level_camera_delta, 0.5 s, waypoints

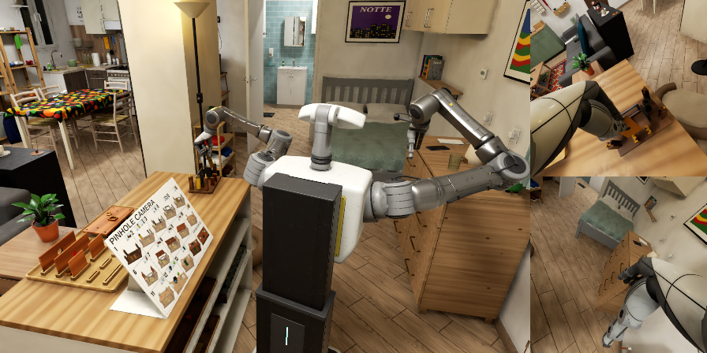R 606 482 1288, 0 100 0, 44 0 90, 104, tips 9 -10 133, 25 112 135, 7 113 135, -11 113 131. L -294 624 1592, 22 97 8, 96 -20 -19, 0, tips 18 -44 134, 18 -57 135, 7 -49 68, -11 -47 60. Base. Camera 808, 0 42 91, 100 0 0

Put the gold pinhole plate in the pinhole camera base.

R500500500500500500500 L498556508494495504500t502469485i507531482m500500500r500500500 B500500500
